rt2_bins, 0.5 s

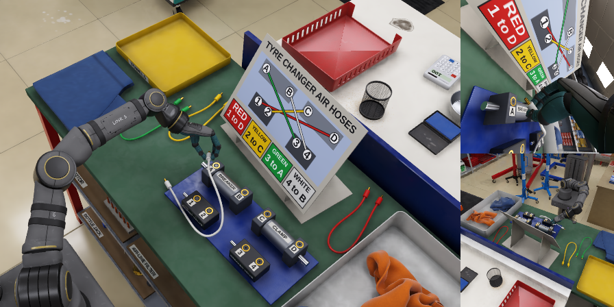R 598 111 121, -9 -49 -87, 81 -54 22, 9, tips 13 29 104, 18 51 105, 4 51 105. Base. Camera 36 -594 1315, 41 45 -80, 77 -63 4

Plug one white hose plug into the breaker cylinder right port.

0 138 82 127 78 167 147 255 128 126 129 128 129 129 128 129 128 128 128 128
